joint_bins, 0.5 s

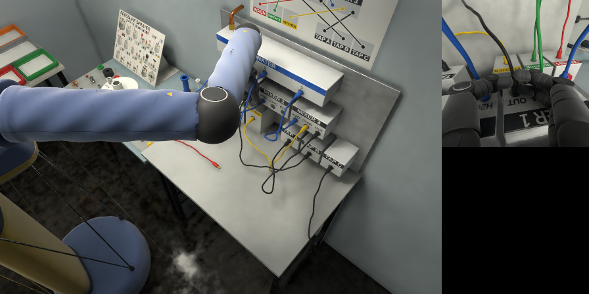R joints 82 42 -96 83 -64 -6 41, 907 -276 1022, 19 15 -97, 1 99 16, 4, tips 0 -16 158, 15 6 160, -15 15 160. Torso joints 929. Base. Camera 255 -969 1961, 35 49 -80, 76 -64 -6

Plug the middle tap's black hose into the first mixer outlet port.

128 128 128 128 128 128 128 24 128 116 134 128 146 133 128 138 132 128 128 128 128
